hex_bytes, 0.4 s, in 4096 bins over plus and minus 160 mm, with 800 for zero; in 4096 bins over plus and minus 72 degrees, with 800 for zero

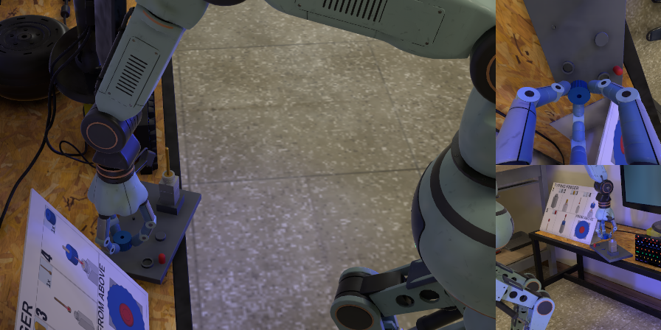R -198 1040 952, -3 100 -3, 53 -1 -85, 27, tips 0 -21 147, 20 12 147, -17 10 146. Camera 1102, 1 67 74, 100 -2 0

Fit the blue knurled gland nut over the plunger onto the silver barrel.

A7E73649980F8037FFEB08008008007F07F17ED80E7F27F5
